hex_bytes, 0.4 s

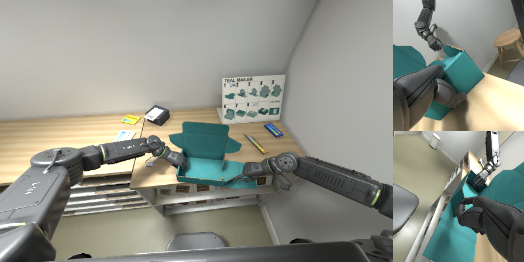R 229 597 239, -2 100 0, -98 -2 18, 0, tips 28 65 79, 25 92 102, 4 33 54, -9 32 49, -18 31 46. L -83 635 310, 19 98 -4, -95 19 23, 5, tips 13 -31 103, 17 -49 105, 4 -48 104, -11 -47 102, -23 -49 92. Base. Head -3 48. Camera 1511, 0 74 67, 100 0 0

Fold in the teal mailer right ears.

6E89A07FB7F87EE75EFFF8008008008028027F4800800800800800800800800800800800800800800800FFF800800800800800800800800800800800800800800800800800800800800
